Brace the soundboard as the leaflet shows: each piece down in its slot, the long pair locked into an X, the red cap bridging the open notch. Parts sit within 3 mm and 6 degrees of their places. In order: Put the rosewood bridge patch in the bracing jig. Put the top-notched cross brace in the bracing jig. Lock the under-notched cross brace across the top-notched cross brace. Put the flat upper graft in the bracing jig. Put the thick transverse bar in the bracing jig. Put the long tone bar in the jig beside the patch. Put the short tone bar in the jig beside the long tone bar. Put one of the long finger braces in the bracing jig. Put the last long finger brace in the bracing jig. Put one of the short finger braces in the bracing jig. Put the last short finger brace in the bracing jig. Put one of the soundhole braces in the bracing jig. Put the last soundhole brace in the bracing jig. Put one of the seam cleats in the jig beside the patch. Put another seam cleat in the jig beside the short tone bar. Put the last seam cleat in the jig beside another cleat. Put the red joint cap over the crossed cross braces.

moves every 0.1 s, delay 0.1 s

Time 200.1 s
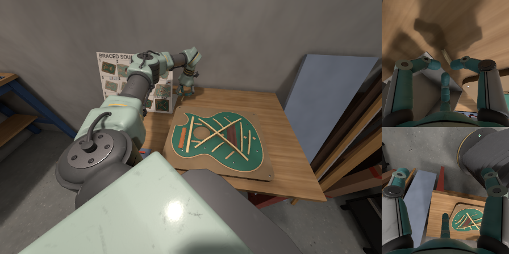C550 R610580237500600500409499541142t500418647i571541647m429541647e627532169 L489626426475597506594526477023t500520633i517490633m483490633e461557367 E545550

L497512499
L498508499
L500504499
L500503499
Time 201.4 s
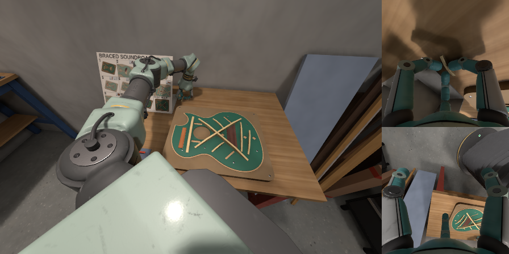C550 R610580237500600500409499541142t500418647i571541647m429541647e627532169 L488633426475597506594526478015t500515633i513492633m487492633e462561367 E545550

Lt500496500i496503500m505503500
Li495503500m505503500
Lt500500499m505503499
L499498498i494504498m506504498
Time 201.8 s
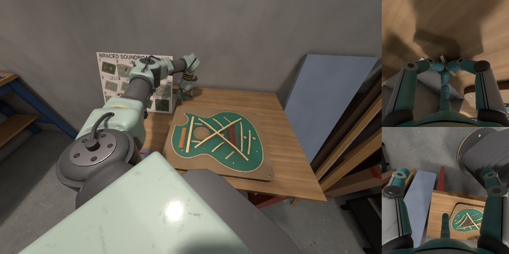C550 R610580237500600500409499541142t500418647i571541647m429541647e627532169 L488632426475597506594526478007t500512634i509494634m491494634e462561367 E545550

L499497498t500497498i497503497m503503497
L499493499t500495498i497503496m504503496
L500490499i497503496
L500486499
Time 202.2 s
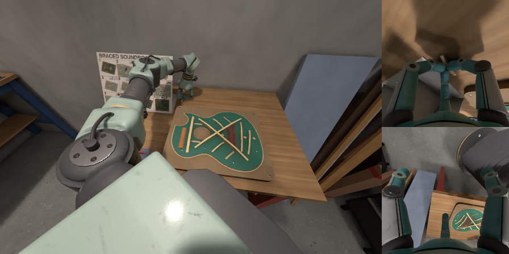C550 R610580237500600500409499541142t500418647i571541647m429541647e628532169 L488632426475597506594526478005t500513633i507495633m493495634e461560367 E545550

L500483499
L500482499
L500484498
L500488497
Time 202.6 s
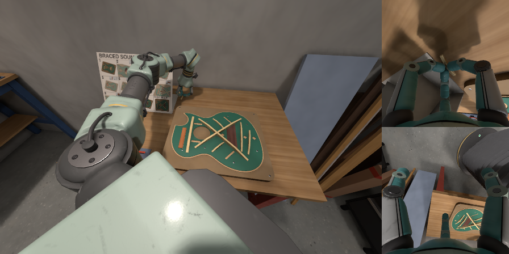C550 R610580237500600500409499541142t500418647i571541647m429541647e627532169 L488627426475597506594526478005t500513633i507494633m493494634e461558367 E545550

hold
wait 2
L500498499
hold
L500495498
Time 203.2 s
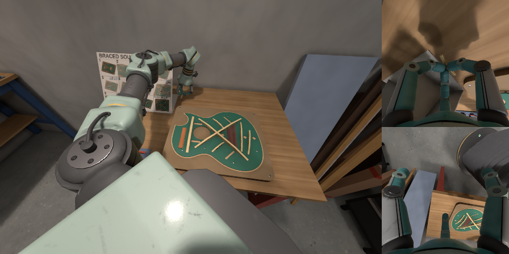C550 R610580237500600500409499541142t500418647i571541647m429541647e628532169 L488625426475597506594526478005t500513633i507494633m493494634e460556367 E545550

L504481495500499500500
L511467489499496499500
L528464475497489498500
L546471460495481496500
